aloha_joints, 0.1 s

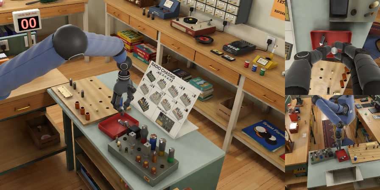R joints 20 129 -44 109 -60 29 -42, 373 -830 156, -1 0 -100, -73 69 0, 5, tips 0 -14 176, 15 13 178, -15 13 178. Torso joints 606. Base. Camera -1025 -982 1127, 85 3 -53, 8 -99 6
[0.346, 2.260, -0.764, 1.899, -1.046, 0.504, -0.729, 0.03, 0.000, -0.014, 0.176, 0.015, 0.013, 0.178, -0.015, 0.013, 0.178, 0.606, 0.000, 0.000, 0.000]

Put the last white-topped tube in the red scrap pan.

[0.318, 2.210, -0.738, 1.924, -1.025, 0.447, -0.712, 0.00, 0.000, -0.006, 0.173, 0.015, 0.007, 0.175, -0.015, 0.007, 0.175, 0.606, 0.000, 0.000, 0.000]
